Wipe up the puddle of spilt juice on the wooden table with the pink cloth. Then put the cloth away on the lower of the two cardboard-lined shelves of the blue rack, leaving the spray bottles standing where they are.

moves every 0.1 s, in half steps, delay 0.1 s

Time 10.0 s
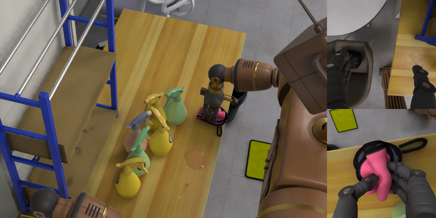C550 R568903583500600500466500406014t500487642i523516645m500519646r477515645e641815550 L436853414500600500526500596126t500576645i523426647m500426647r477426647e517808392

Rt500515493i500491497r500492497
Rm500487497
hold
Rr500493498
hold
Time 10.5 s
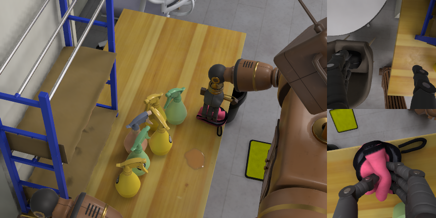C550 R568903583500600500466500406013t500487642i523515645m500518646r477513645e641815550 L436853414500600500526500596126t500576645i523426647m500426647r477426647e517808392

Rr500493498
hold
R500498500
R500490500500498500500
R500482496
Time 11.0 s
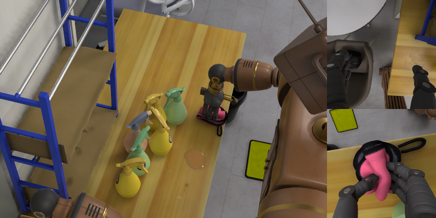C550 R568902583500600500467500406013t500487642i523514645m500518646r477513645e641814550 L436853414500600500526500597126t500576645i523426647m500426647r477426647e518808392

R498476488500498500500t500516493i500492497
R494474476m500487496r500493498
R490478462500498500500
R486484450500496500500
R481492442i500491497r500492497
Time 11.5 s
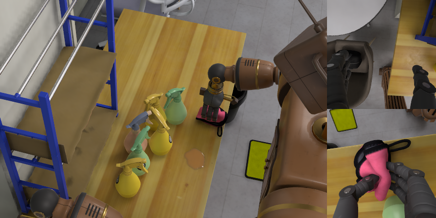C550 R566897577500600500469500405013t500487643i523514645m500518646r477512645e643812552 L436853414500600500526500597126t500576645i523426647m500426647r477426647e518808392

R477498437500498500500
R472502438500498500500
R467506441500498500500t500517492
R463510443500496500500m500486496
R465512446
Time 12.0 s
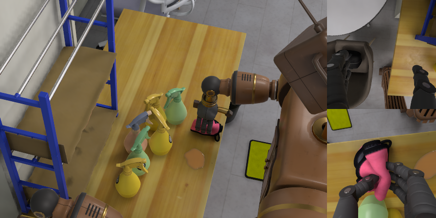C550 R559897560500600501471501404013t500487643i523514645m500518647r477512645e641822542 L436853414500600500526500597126t500576645i523426647m500426647r477426647e518808392

R473516456500498500500
R482518467500498500500
R491518480500498500500
R497514490500498500500i500491497
R498506497
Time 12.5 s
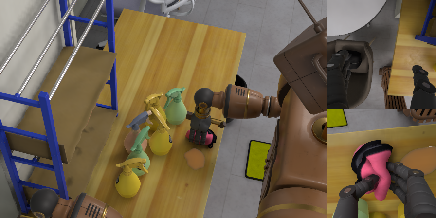C550 R553902551500600501473501404013t500487643i523514645m500518647r477512645e635831530 L436853414500600500526500597126t500576645i523426647m500426647r477426647e518808392

hold
hold
hold
R500506496
R499508489
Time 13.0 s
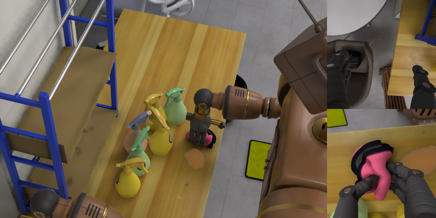C550 R553902551500600501474501404013t500487643i523513646m500518647r477512645e635832530 L436853414500600500526500597126t500576645i523426647m500426647r477426647e518808392

R497506483
R497506479
R495506475
R493506472
R493504472
